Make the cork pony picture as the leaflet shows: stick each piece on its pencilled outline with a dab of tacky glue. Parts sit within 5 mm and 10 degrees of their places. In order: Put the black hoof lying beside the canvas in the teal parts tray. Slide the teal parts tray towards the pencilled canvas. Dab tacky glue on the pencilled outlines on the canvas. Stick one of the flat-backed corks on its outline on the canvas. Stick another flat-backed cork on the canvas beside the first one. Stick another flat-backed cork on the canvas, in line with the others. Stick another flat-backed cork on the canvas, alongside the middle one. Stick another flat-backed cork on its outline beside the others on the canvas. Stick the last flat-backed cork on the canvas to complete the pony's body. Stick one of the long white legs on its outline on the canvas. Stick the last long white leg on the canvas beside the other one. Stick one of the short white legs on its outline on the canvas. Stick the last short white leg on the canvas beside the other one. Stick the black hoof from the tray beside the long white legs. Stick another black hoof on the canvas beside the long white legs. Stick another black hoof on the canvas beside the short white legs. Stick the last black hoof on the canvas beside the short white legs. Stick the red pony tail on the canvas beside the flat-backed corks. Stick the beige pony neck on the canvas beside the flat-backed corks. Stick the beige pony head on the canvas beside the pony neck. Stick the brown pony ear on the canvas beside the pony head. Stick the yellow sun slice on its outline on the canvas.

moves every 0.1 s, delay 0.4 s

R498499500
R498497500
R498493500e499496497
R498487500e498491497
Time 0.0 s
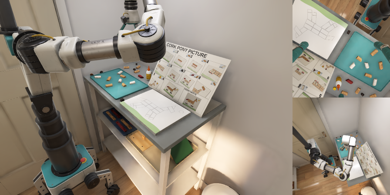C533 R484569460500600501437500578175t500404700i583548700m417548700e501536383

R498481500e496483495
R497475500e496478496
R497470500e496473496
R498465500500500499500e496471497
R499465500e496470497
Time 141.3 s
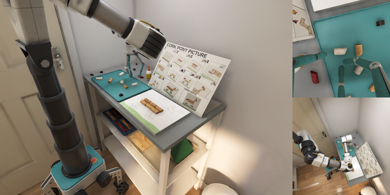C533 R477617496500600500401500512033t500454700i509506700m491506700e501544409

R467509545501507500500
R474511534501504500500
R483512521
R490511511
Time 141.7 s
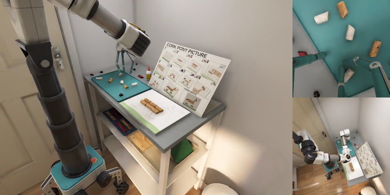C533 R460620520500600500408500538033t500454700i509506700m491506700e483549435

R496508504
hold
R499501500
hold
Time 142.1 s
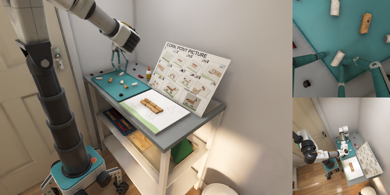C533 R452624531500600500410500543033t500454700i509506700m491506700e476549443

hold
R498507500t500503500i498498500m502498500
R497514501t500505500i496497500m504497500
R497516501t500505500i496497500m504497500
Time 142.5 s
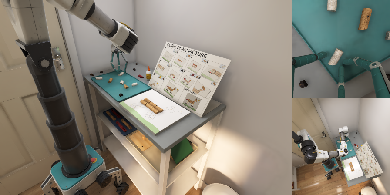C533 R451626532500600501410500543033t500454700i509506700m491506700e475550443

R497512501t500505500i495498500m505497500
R498507500t500505500i496498500
Rt500506500
Rt500506499
Rt500506499
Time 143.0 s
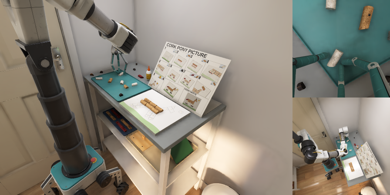C533 R451629532500600501410499543024t500458700i506503700m494503700e474551444

Rt500505500
Rt500504500
Rt500499500
Rt500503499i493497497m507497497
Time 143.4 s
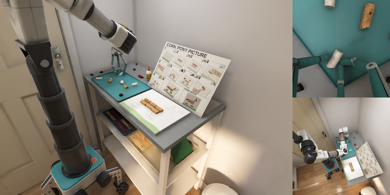C533 R451630532500600501410499543017t500466700i505502700m495501700e474551444

Rt500508498i487494495m513494495
Rt500511498i484492493m516492493
Rt500510498
Ri484493493
R499499498t500507499i487494495m513494495
R499495498t500505499i489495496m511495496
R501487493t500504499i490496496m510496496
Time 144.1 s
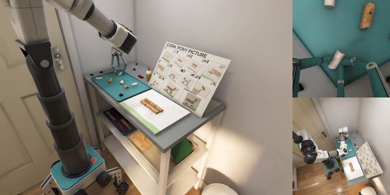C533 R451630532500600501410499543012t500471699i504501699m496501699e474551444

R505478484i491496497m509496497
R510474468500503500500t500503500i492497497m508497497
R516475451500507500500
R522478436499513500500t500503500i493497497m507497497e536505443
R526479425499519500500t500503499
R529481419499524500500t500502499
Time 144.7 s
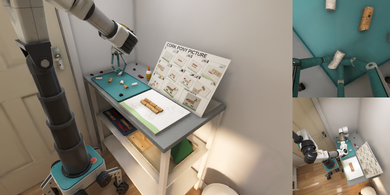C533 R451627531500600501410500543012t500471699i504501700m496501700e476551442

R529484416499526500500i493498498
R529487415499527500500m507498498
R529490415499528500500
R529495415499528500500
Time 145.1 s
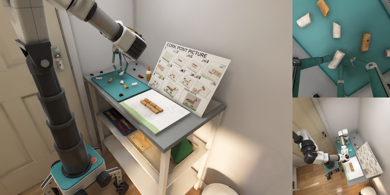C533 R458620513500600502415499553013t500471699i505501700m496501700e486552426

R529499416499528500500
R528502417499528500500
R528504418499527499500
R526505423499524499500
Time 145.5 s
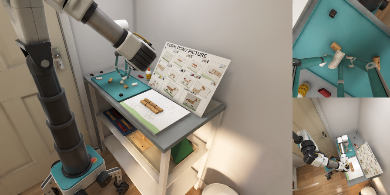C533 R468616486500600502434499575013t500470699i505501700m495501700e494554399

R524505430499519499500
R520506440499513500500
R516507452
R511508465500504500500
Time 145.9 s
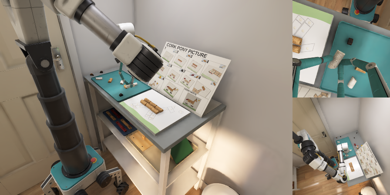C533 R477616460501600501460499592013t500470699i505501700m495501700e497549371

R506509479
R502508490
R500505496
hold
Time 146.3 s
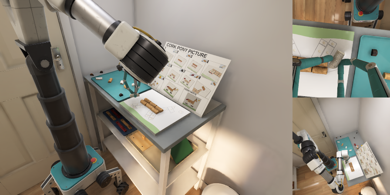C533 R485619439501600501477500597013t500470699i505501700m495501700e497537350

hold
hold
hold
R499505500t500506499i489495495m511495495
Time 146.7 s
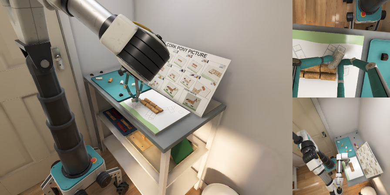C533 R486621434501600501478499598013t500470699i505501700m495501700e496534345

R499511500t500509499i486493494m514493494
R501513500
R502511501
R503507502t500505499i489495496m511495496
R501505502501500499500
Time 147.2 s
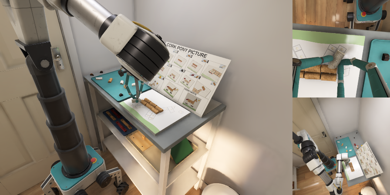C533 R487623433501600501478500598012t500472699i504501700m496501700e496534345

R500503501
R499503500
hold
hold
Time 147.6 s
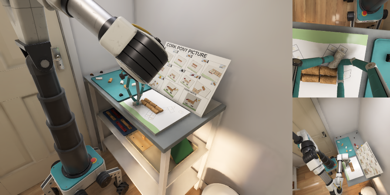C533 R488626434501600501478500598011t500472699i504501700m496501700e496535345

hold
Rt500494500i501503499m498503499
Rt500493501
Rt500492501m499502499
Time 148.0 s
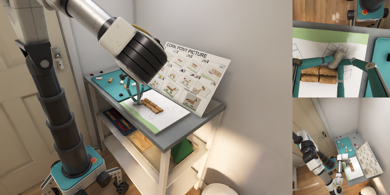C533 R488627434502600501478499598011t500472699i504501700m496501700e495536345

Rt500493501
R498499500
Rt500495499
hold
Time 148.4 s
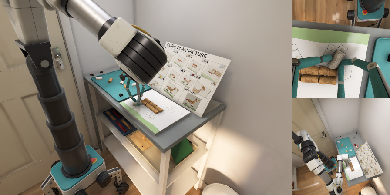C533 R488627434502600501478499598019t500466699i506503699m494503699e495536345

Rt500497499
Ri500499500
Ri500499501
Rt500501500
